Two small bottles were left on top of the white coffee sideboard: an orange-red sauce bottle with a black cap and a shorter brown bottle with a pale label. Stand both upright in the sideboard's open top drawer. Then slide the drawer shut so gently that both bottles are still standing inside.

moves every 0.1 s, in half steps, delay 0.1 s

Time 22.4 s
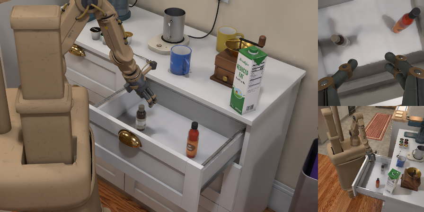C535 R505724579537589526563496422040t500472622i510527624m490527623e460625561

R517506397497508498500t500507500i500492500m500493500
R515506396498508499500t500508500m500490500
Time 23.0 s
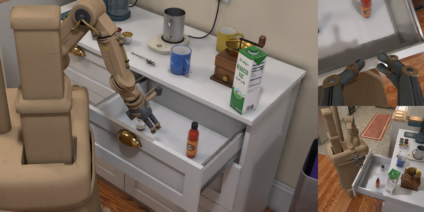C535 R509726544540588525558496419017t500484622i510516624m490515623e463628542

R508548415502500504500t500505500i500494500m500495500
R509572444503498502500t500505500i500494500m500494500
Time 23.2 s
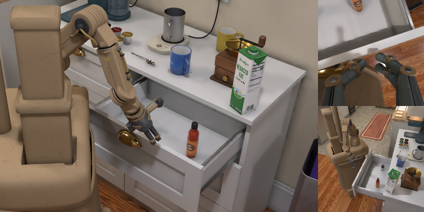C535 R509730534539588526558499419011t500487622i510513624m490512623e464631535

R507588474504498498500t500505500i500493500m500494500
R504578493503498495500t500505500i500493500m500494500
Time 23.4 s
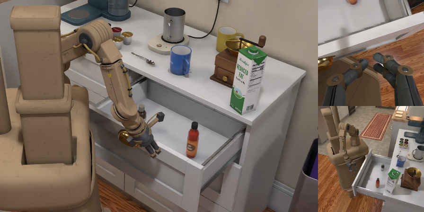C535 R510738529538588529559501419005t500490622i510509624m490509624e468638528

R502556501t500505500m500495500
R501530503499500497500t500502499i500497499m500497499
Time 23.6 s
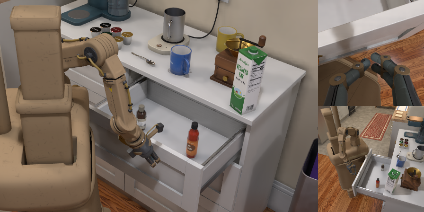C535 R510746528540587530560501420000t500492622i510505624m490506624e472646524

R499510502t500509496i500492496m500492497
Rt500516491i500486493m500487493
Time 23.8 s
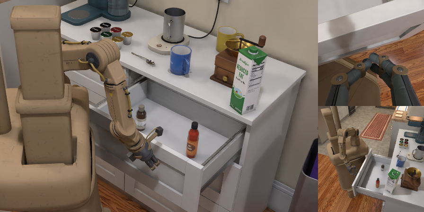C535 R510749528540586530560500420000t500494622i510504624m490504623e473649523

Rt500521488i500483491m500483491
R502500504
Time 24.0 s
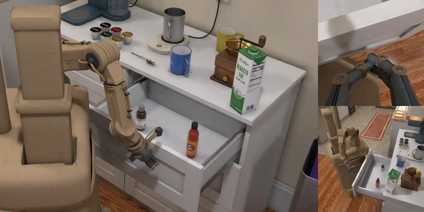C535 R510749528540586530560500420000t500498620i510501622m490501622e473649523

R507500511500498500500t500517489i500486492m500486492
R513500517501498498500t500511494i500491495m500491495
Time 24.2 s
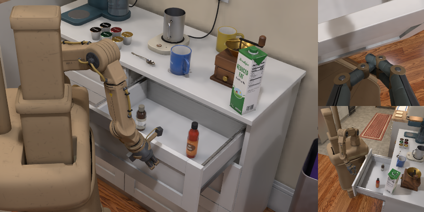C535 R510749528540586530560500420000t500501619i510499621m490499621e473649523

R515500521501498498500t500510494i500492495
R517500522499496497500i500491495
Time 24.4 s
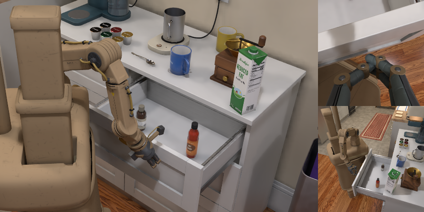C535 R512749531541586531560500420000t500500620i510498621m490499621e474650524

R517500525500496496500i500492496m500492496
R520500529502496497500i500491495
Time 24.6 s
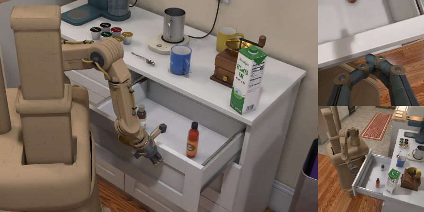C535 R514749532541586531561499421000t500500620i510498621m490499621e475650525

R528500539502494497500i500491495
R534500544503494495500t500510494i500492495
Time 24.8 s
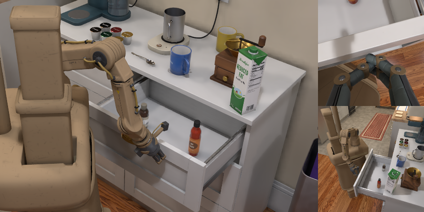C535 R517749536541585533563499422000t500500620i510499621m490499621e476650527

R535500546504496493500
R534500547503496492500
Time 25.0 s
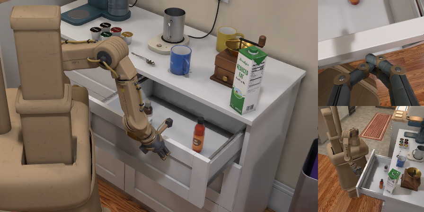C535 R521749541542584535565499424000t500500620i510499621m490499621e479651530

R536500548501496494500t500511493i500491495m500491495
R538500549503496495500m500490495
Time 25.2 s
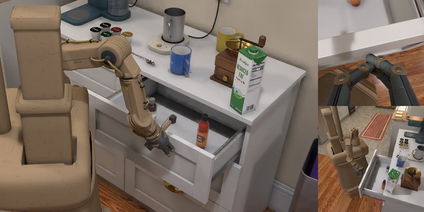C535 R525749546544582536566498425000t500500620i510499621m490499621e481652533

R536500548503496495500t500512493i500490495
R534500547503498492500
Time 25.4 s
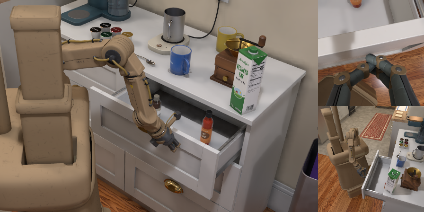C535 R529749552545581537567497426000t500500620i510499621m490499621e482654537

R536498548503500492500t500511493i500491495
R536500548503500495500t500509494i500492496m500492495
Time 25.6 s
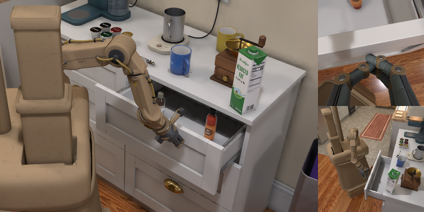C535 R533749557547580538567496426000t500501620i510499621m490499622e484655540

R536500548501498494500t500509495i500493496m500493496
R536498548503498492500i500492496m500492495
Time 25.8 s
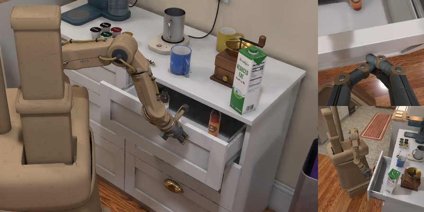C535 R537749562548579539567496426000t500500620i510499621m490499621e485656544

R536498548504500493500t500511493i500491495m500491495
R536500548503502495500
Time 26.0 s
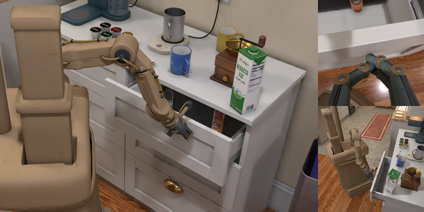C535 R541749567550577540568495427000t500500620i510499621m490499621e487658547

R536500548501502494500
R536500548503502492500t500512493i500490495m500490495
